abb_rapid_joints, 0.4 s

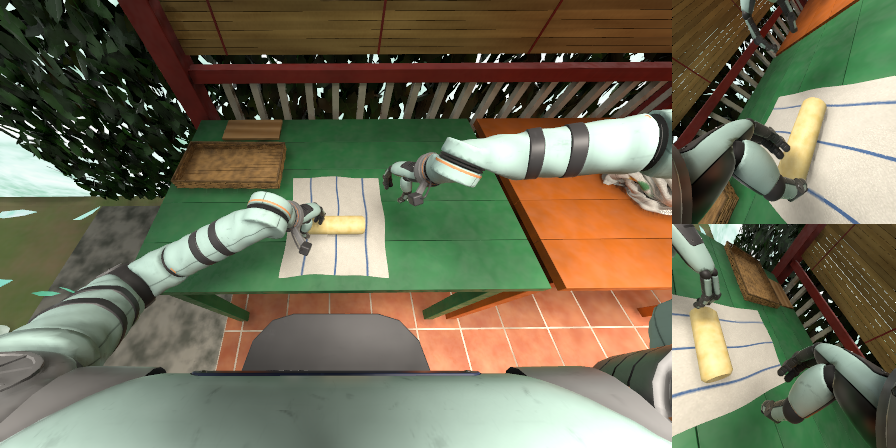R joints 88 68 -98 122 -145 49 -127, 457 -147 166, 0 0 -100, 87 50 0, 37, tips 13 15 104, 18 65 105, 3 66 105. L joints 34 35 -48 124 54 -95 66, 394 59 95, 0 0 -100, -85 53 0, 39, tips 13 -13 104, 18 -65 105, 3 -64 105. Torso joints 294. Base. Head 0 55. Camera 103 0 607, 51 0 -86, 0 -100 0
T_ROB_R: MoveAbsJ [88.1,67.9,-97.8,122.2,-145.1,49.3,-127.5], vmax, fine, tool0;
T_ROB_R: g_MoveTo 37.4;
T_ROB_R: Set_thumb [13.1,15.4,104.3];
T_ROB_R: Set_index [17.7,64.6,105.4];
T_ROB_R: Set_middle [3.5,66.1,105.2];
T_ROB_L: MoveAbsJ [33.6,35.0,-47.7,123.6,53.6,-94.8,65.9], vmax, fine, tool0;
T_ROB_L: g_MoveTo 39.1;
T_ROB_L: Set_thumb [13.0,-13.1,104.2];
T_ROB_L: Set_index [17.5,-65.2,105.2];
T_ROB_L: Set_middle [3.4,-64.2,105.0];
Set_torso [294.2];
Set_base [0.0,0.0,0.0];
Set_head [0.0,54.9];

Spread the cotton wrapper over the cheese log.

T_ROB_R: MoveAbsJ [86.8,69.4,-101.3,124.7,-140.9,38.1,-138.0], vmax, fine, tool0;
T_ROB_R: g_MoveTo 36.4;
T_ROB_R: Set_thumb [13.1,14.5,104.2];
T_ROB_R: Set_index [17.7,64.3,105.9];
T_ROB_R: Set_middle [3.5,63.7,105.2];
T_ROB_L: MoveAbsJ [31.5,44.3,-48.0,126.2,60.3,-80.3,45.3], vmax, fine, tool0;
T_ROB_L: g_MoveTo 37.5;
T_ROB_L: Set_thumb [13.0,-14.3,105.1];
T_ROB_L: Set_index [17.5,-64.6,105.2];
T_ROB_L: Set_middle [3.4,-64.6,105.0];
Set_base [0.0,-0.1,0.0];
Set_head [-0.1,54.9];
